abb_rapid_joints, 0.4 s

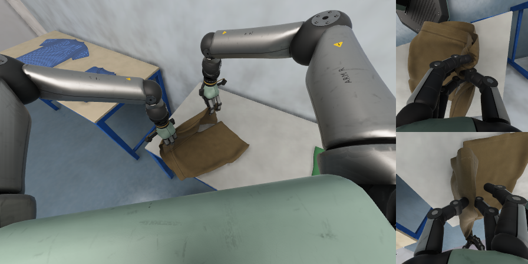R joints 102 18 -117 77 -70 15 -59, 614 -135 1031, 1 -1 -100, -89 -46 0, 0, tips 0 4 137, 23 49 147, 0 17 150, -23 49 147. L joints 97 23 -116 108 -66 -1 27, 465 91 967, 1 -1 -100, 83 55 0, 0, tips 0 3 143, 23 7 140, 0 -13 149, -23 9 142. Torso joints 853. Base. Head -8 58. Camera 124 -10 1565, 52 -7 -85, -14 -99 0
T_ROB_R: MoveAbsJ [101.8,18.3,-116.7,76.8,-70.0,15.4,-58.5], vmax, fine, tool0;
T_ROB_R: g_MoveTo 0.0;
T_ROB_R: Set_thumb [0.0,4.2,137.3];
T_ROB_R: Set_index [23.0,49.1,146.6];
T_ROB_R: Set_middle [0.0,16.8,150.5];
T_ROB_R: Set_ring [-23.0,49.3,147.0];
T_ROB_L: MoveAbsJ [96.6,23.0,-115.5,107.6,-65.8,-1.4,26.7], vmax, fine, tool0;
T_ROB_L: g_MoveTo 0.0;
T_ROB_L: Set_thumb [0.0,3.0,142.8];
T_ROB_L: Set_index [23.0,7.4,140.5];
T_ROB_L: Set_middle [0.0,-13.3,148.7];
T_ROB_L: Set_ring [-23.0,8.7,142.2];
Set_torso [853.3];
Set_base [0.0,0.0,0.0];
Set_head [-8.1,58.0];

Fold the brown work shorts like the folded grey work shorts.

T_ROB_R: MoveAbsJ [101.9,18.3,-116.7,76.7,-70.1,15.5,-59.1], vmax, fine, tool0;
T_ROB_R: Set_thumb [0.0,18.3,127.4];
T_ROB_R: Set_index [23.0,49.7,147.0];
T_ROB_R: Set_middle [0.0,-12.2,137.6];
T_ROB_R: Set_ring [-23.0,49.6,147.0];
T_ROB_L: MoveAbsJ [96.5,23.0,-115.5,107.5,-65.9,-1.4,27.1], vmax, fine, tool0;
T_ROB_L: g_MoveTo 0.1;
T_ROB_L: Set_thumb [0.0,-20.1,126.9];
T_ROB_L: Set_index [23.0,9.3,139.1];
T_ROB_L: Set_middle [0.0,11.0,138.4];
T_ROB_L: Set_ring [-23.0,14.7,138.6];
Set_base [0.4,0.1,0.0];
